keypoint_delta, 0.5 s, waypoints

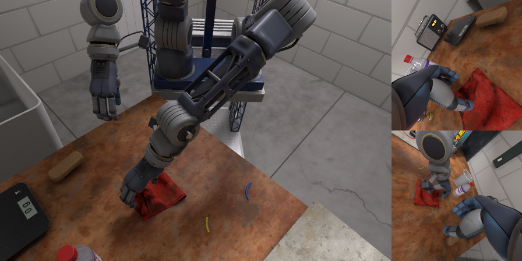R -174 421 416, 0 100 0, 1 0 -100, 37, tips 13 15 105, 17 64 105, 3 64 105, -11 65 102. L -110 564 279, 0 100 0, 77 0 64, 59, tips 13 -4 104, 18 -75 105, 3 -76 105, -11 -75 102. Camera 1475, 4 76 64, 100 -5 0

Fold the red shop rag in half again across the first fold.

R500499500501501505501501496t500500500i500501500m500500500r500499500 L530515530503500503497500497t500502500i500498500m500498500r500500500
